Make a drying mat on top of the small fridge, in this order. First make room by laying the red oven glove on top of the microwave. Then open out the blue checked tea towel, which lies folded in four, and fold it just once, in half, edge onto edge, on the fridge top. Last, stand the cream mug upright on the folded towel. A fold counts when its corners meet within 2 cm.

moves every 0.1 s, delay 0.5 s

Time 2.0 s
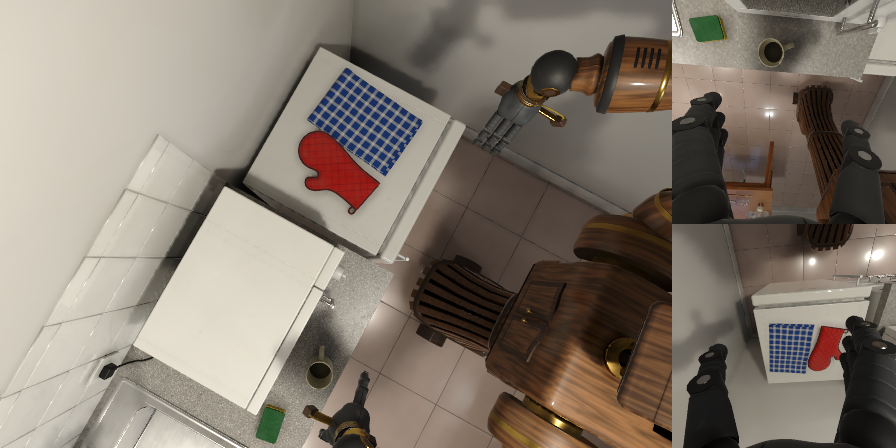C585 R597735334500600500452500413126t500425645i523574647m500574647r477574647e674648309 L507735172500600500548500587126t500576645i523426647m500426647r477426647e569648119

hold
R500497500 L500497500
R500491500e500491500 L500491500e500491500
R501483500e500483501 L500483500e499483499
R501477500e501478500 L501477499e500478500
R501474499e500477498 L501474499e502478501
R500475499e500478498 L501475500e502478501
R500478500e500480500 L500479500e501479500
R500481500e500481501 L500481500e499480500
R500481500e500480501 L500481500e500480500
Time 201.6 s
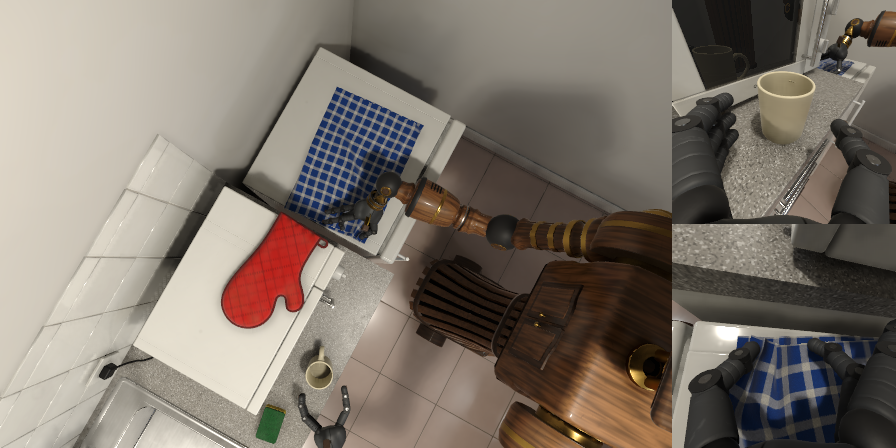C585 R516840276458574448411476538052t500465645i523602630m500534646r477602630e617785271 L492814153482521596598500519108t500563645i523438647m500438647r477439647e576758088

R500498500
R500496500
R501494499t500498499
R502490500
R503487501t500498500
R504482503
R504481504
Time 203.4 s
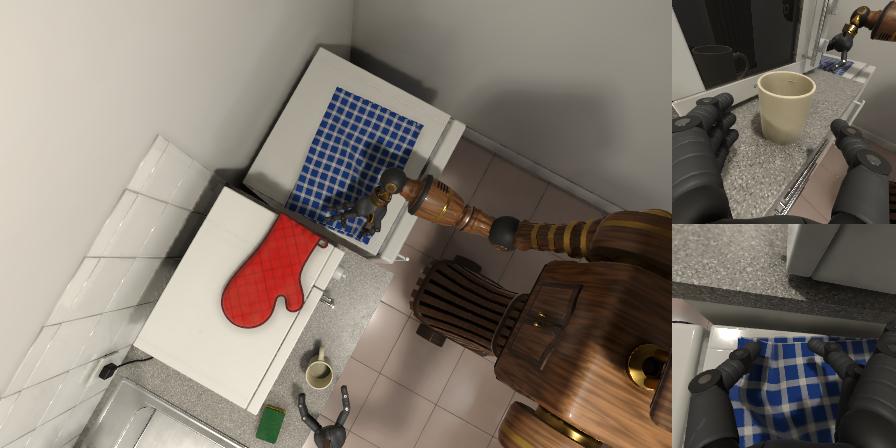C585 R517831277458574448411476538052t500464645i523602630m500534646r477602630e619786270 L492814154482521596598500519108t500563645i523438647m500438647r477439647e576758088

L497507517
L497506516
L498504509
hold
hold
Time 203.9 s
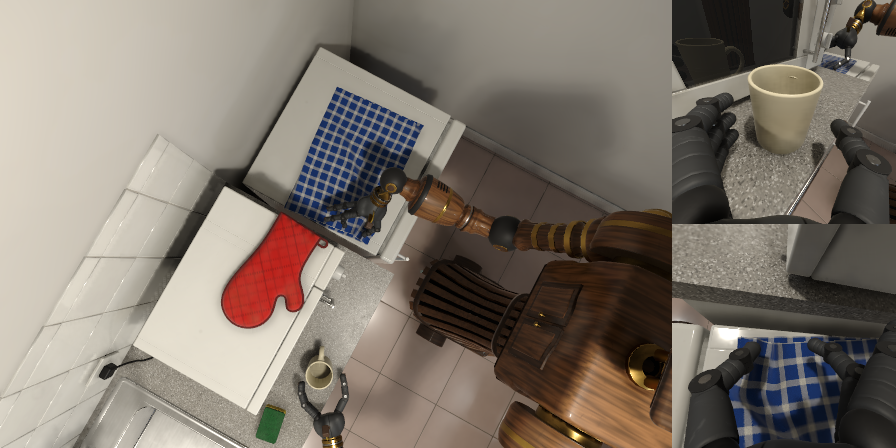C585 R517831277458574448411476538052t500464645i523602630m500534646r477602630e619786270 L491819162482520596598500519108t500563645i523438647m500438647r477439647e576766095

L501499500
hold
Lt500495500i500504500m500504500r500503500
L500500500t500487500i500512500m500511500r500511500
Lm500511500r500511500
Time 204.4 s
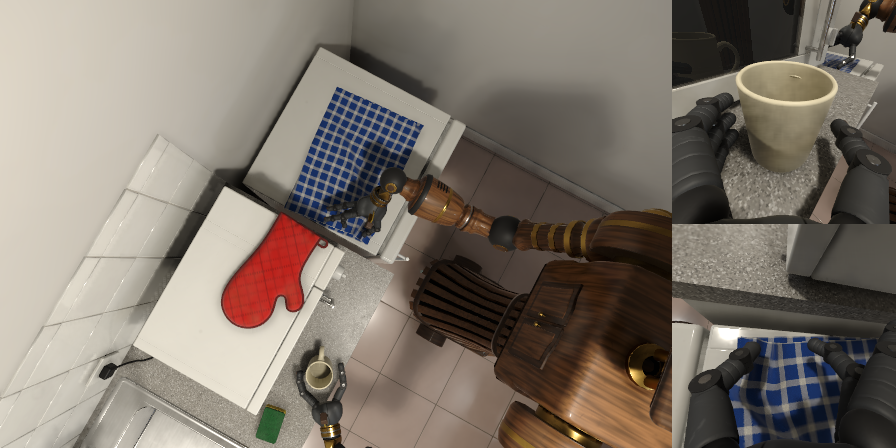C585 R517831277458574448411476538052t500464645i523602630m500534646r477602630e619786270 L490822168482520596598500519108t500563645i523438647m500438647r477439647e576771100

Li500512500m500511500r500511500
Lt500495500i500512500m500511500r500511500
Lt500496500i500512500m500512500r500511500
Lt500495500i500505500m500510500r500510500
Lt500493500i500498500m500498500r500505500
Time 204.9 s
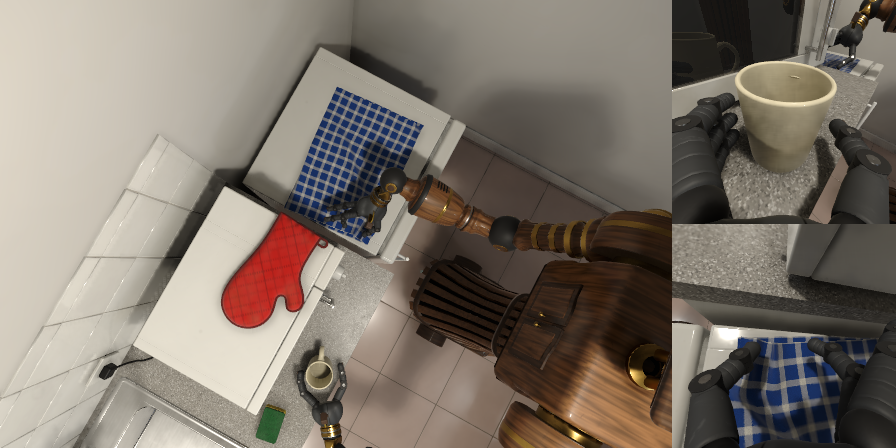C585 R517831277458574448411476538052t500464645i523602630m500534646r477602630e619786270 L490822168482521596598500519100t500560645i523442647m500442647r477442647e576771100

Lt500502500i500501500m500500499r500500499
Lt500493500i500505500m500505500r500503500
Lt500484499i500512499m500511499r500510499
Lt500476497i500514498m500514499r500514499
hold
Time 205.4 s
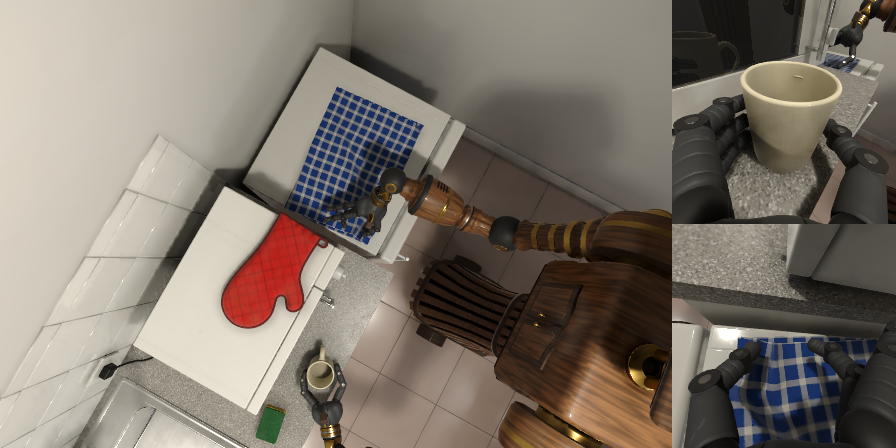C585 R517831277458574448411476538052t500464645i523602630m500534646r477602630e619786270 L490822168482521596598500519075t500550645i523457647m500458647r477459647e576771100

Lt500474496i500515498m500516498r500515498
hold
hold
Rt500498501i500499501m500502501r500499501
Rt500488503i500493506m500511503r500493506
Rt500477503i500482512m500521503r500482512
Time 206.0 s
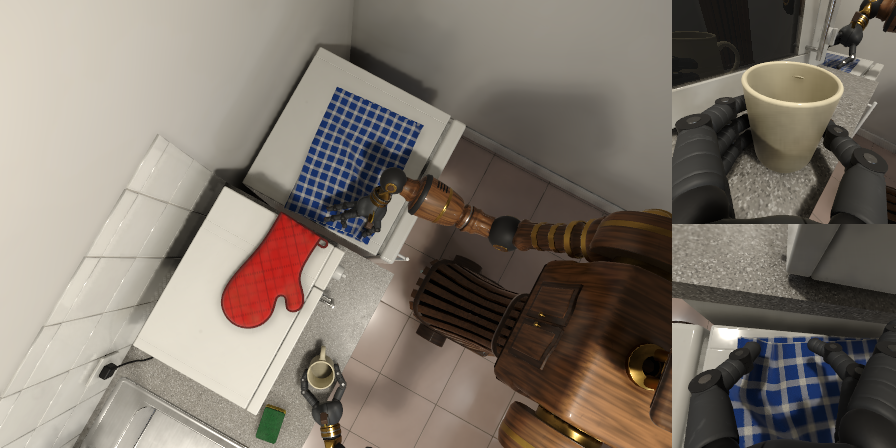C585 R517831277458574448411476538052t500464645i523602630m500534646r477602630e619786270 L490822168482521596598500519071t500548645i523459647m500459646r477460647e576771100

Rt500467500i500480513m500533500r500476515
Rt500470498i500478512m500530498r500478512
Rt500478497m500521497
Rt500487497
Rt500494498
Rt500498499
R503497500498501500500t500508499i500491500m500492499r500491500 L501497499
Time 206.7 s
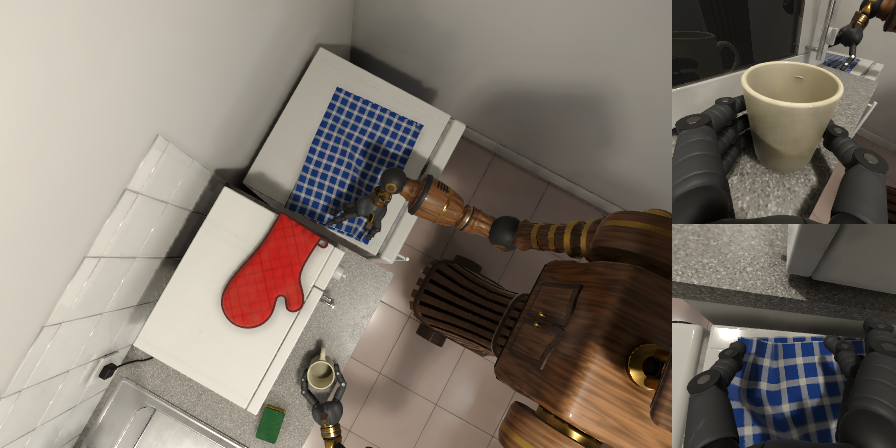C585 R517831277458574448411476538101t500441648i523585642m500559650r477584642e619786270 L490822168482521596598500519071t500548645i523459647m500459646r477460647e576771100

R509492500496504501500t500512499i500487500m500488499r500487500 L502491499
R515486500494507502500 L507485504500501500500
R520481500491508503500t500508499i500496499m500496499r500496499 L516480514500503500500
R522479500490509503500t500500499i500496500m500496500r500496500 L522481524500506500500
R522479500490510503500t500499500i500497500 L522485532501508500500
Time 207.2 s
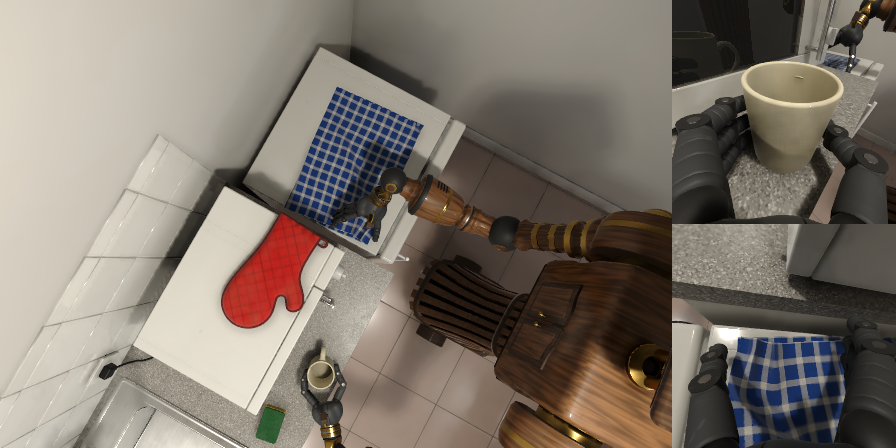C585 R518830277457574447411476539126t500426646i523573647m500572647r477573647e620786270 L490822168482521596598500519071t500548645i523459647m500459646r477460647e576770099

R521480500490510503500t500501500 L521490536501508500500
R521480500489509502500i500501500r500499500 L521494537500507500500
R522479500490509502500t500505501i500497500m500497500r500497500 L522496537500507500500
R522479500490509503500t500502500i500499500m500499500r500499500 L524497537500507500500
R522479499490509503500t500504500i500497500m500498500r500498500 L524499537500506500500
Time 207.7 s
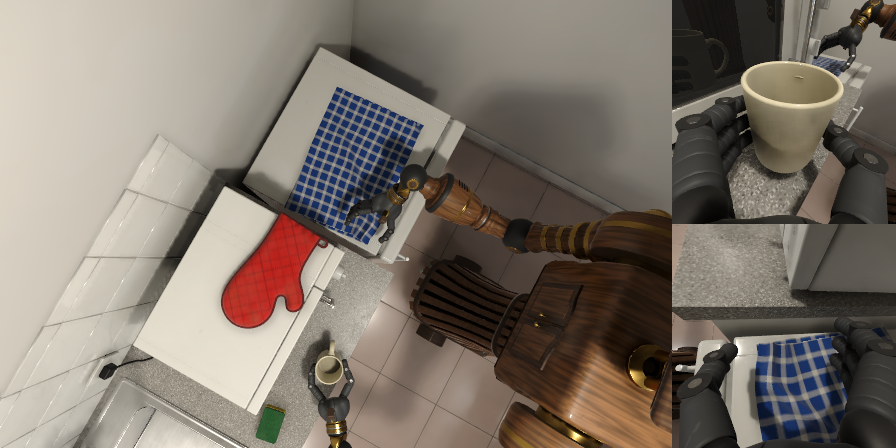C585 R526821277447564445419479554107t500437645i523561647m500561646r477561646e631791269 L497814175488521597599500512071t500548645i523459647m500459646r477460647e578767094

R521479499490509502500t500501500i500501500m500501500r500501500 L523500537500506500500
R521479499490508502500 L522500538500505500500
R521479499490508502500t500499500i500501500 L521500538500505500500
R518482500492507502500 L521500538500505500500
R514486500494506502500 L520500539500505500500
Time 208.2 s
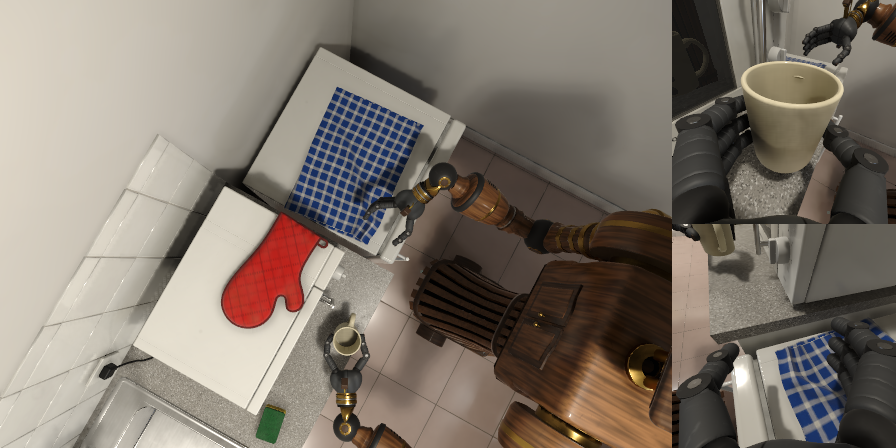C585 R538810277433551445431487572101t500439645i523558647m500558646r477558647e649796268 L510812196501521598600500499071t500548645i523459647m500459646r477460647e582775101

R509491499496504501500 L518500540500504500500
L516499540500504500500
R500500500499500500500 L515499540500504500500
L513499541500504500500
L513499541500503500500
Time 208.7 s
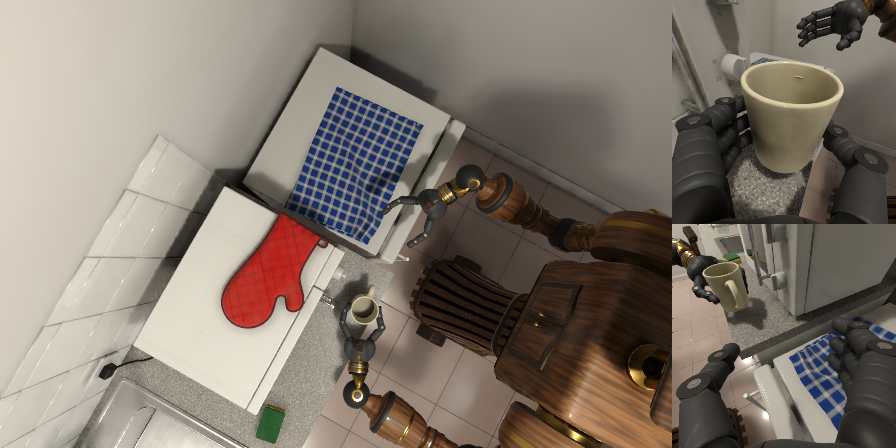C585 R549798277424539449444498583101t500440645i523559647m500559646r477559647e666796269 L522813218511521597599500489071t500548645i523459647m500459646r477460647e589786117

L512499542500503500500
R501499500 L511499542500503500500
L509499542500504500500
L506500538500504500500
L503500532500503500500
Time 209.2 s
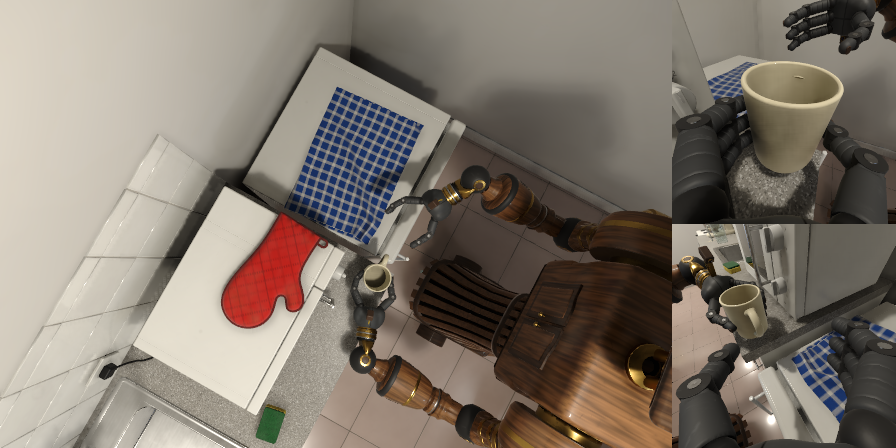C585 R550797276422538450446500584101t500440645i523559647m500559646r477559647e670796269 L531813241518520596598500482071t500548645i523459647m500459646r477460647e595795140

L502499521500502500500
L501498508
hold
hold
hold
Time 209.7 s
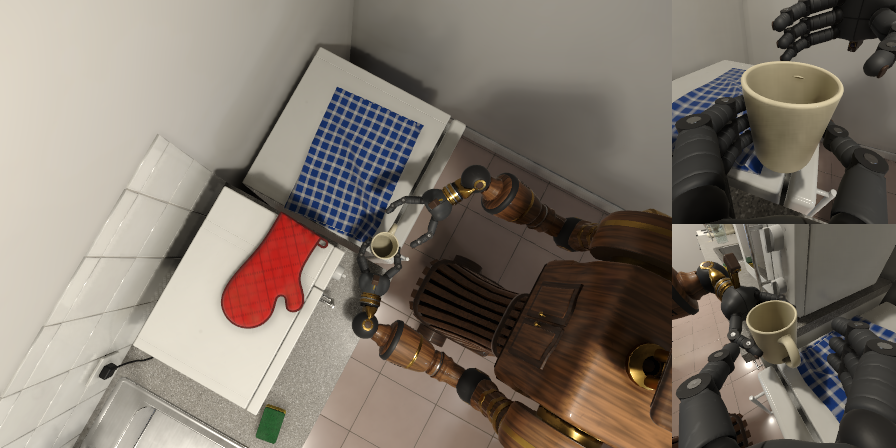C585 R550797277422538449446500584101t500440645i523559647m500559646r477559647e670796269 L536813263524520595597500475071t500548645i523459647m500459646r477460647e597796164

hold
L500500500
L500500499
hold
hold
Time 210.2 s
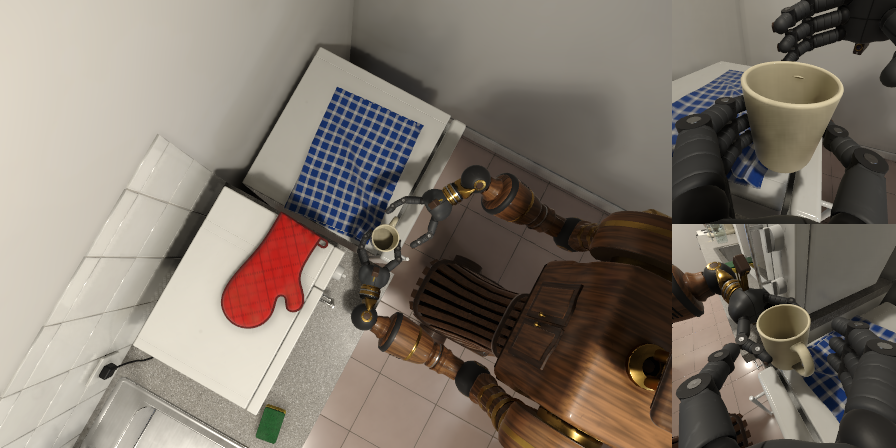C585 R550797276422538449446500584101t500440645i523559647m500559646r477559647e670796269 L536813267525520595597500474071t500548645i523459647m500459646r477460647e596796170

hold
R496503497 L500499500
R492505493
R487507490
R484509488
